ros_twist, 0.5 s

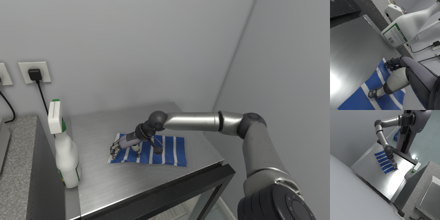R 460 -337 895, 6 -4 -100, 88 47 4, 78, tips 13 -5 104, 18 84 105, 3 86 105, -11 87 102. Camera 262 38 1433, 17 -79 -58, -94 -31 15

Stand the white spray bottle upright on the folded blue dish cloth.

twist: {linear: {x: 0.037, y: 0.037, z: 0.202}, angular: {x: 0.01, y: 0.02, z: 0.11}}
gripper: {position: 0.052}
thumb: {thumb_x: 0.000, thumb_y: 0.007, thumb_z: -0.004}
index: {index_x: 0.000, index_y: -0.012, index_z: 0.000}
middle: {middle_x: 0.000, middle_y: -0.016, middle_z: 0.000}
ring: {ring_x: 0.000, ring_y: -0.018, ring_z: 0.000}
